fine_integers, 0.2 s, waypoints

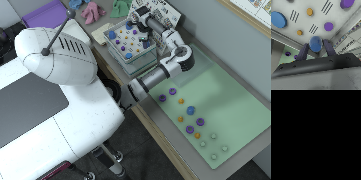R 634 329 180, 1 1 -100, 69 72 1, 53. Base. Camera 175 -487 1261, 19 47 -86, 83 -55 -12
63389,32852,17965,11699,29123,162,5272,0,0,0

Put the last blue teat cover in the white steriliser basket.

63355,32045,21565,11697,29125,189,5273,-11,6,0
